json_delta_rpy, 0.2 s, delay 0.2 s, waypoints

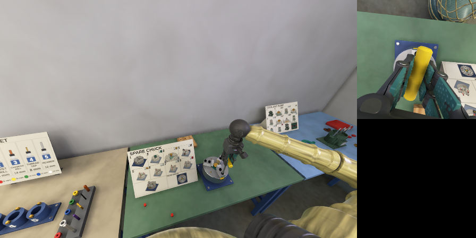R 414 -462 256, 0 1 -100, 33 94 1, 20. Base. Camera 131 -36 834, 76 -33 -57, -40 -92 0

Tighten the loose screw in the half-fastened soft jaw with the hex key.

{"arm": {"position": {"x": -0.9, "y": -0.9, "z": 0.5}, "rotation": {"roll": -0.2, "pitch": 0.3, "yaw": -47.7}, "grip": 0.00}, "base": {"forward": 0.0, "left": 0.3, "turn_left": 0.0}}
